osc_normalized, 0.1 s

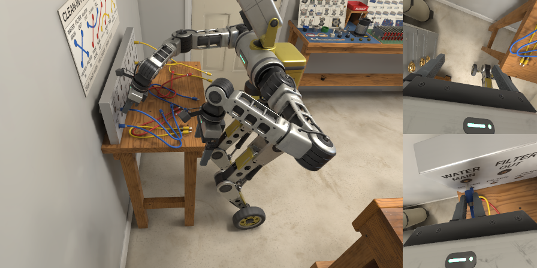R 597 64 939, 53 -5 -85, -8 -100 0, 16. L 337 380 1011, 20 0 -98, 0 -100 0, 110. Base. Camera 442 920 1590, -14 -71 -69, -99 15 4

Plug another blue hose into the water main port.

[0.012, -0.001, 0.003, 0.000, 0.000, 0.007, 1.00, 0.000, 0.000, 0.000, 0.000, 0.000, 0.000, -1.00, 0.000, 0.000, 0.000]
